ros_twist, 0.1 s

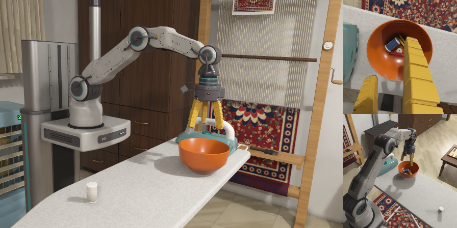R 591 48 1046, 0 0 -100, 47 -88 0, 86. Camera 969 -864 1288, -48 85 -20, 86 50 5

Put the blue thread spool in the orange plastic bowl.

twist: {linear: {x: -0.005, y: -0.003, z: 0.038}, angular: {x: 0.00, y: 0.00, z: 0.00}}
gripper: {position: 0.100}
